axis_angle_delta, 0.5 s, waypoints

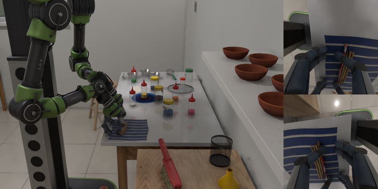R 271 -70 16, 0 0 -100, -100 -2 0, 20, tips 0 -18 145, 12 19 146, -12 18 146. L 262 50 16, 1 0 -100, 100 1 1, 19, tips 0 18 145, 12 -18 146, -12 -18 146. Base. Camera 507 -1347 728, -7 93 -37, 100 7 -1

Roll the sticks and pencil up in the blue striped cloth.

right position: -0.1 0.0 -0.3; rotation: -0.93 -0.36 0.08 0.3; gripper: 0.0; thumb: 0.0 1.2 -0.3; index: 0.0 -1.1 -0.3; middle: 0.0 -1.0 -0.2
left position: 0.0 0.0 -0.3; rotation: 0.28 -0.96 -0.02 0.8; gripper: 0.0; thumb: 0.0 -1.2 -0.3; index: 0.0 1.0 -0.2; middle: 0.0 1.0 -0.2
base: 0.0 0.0 0.0
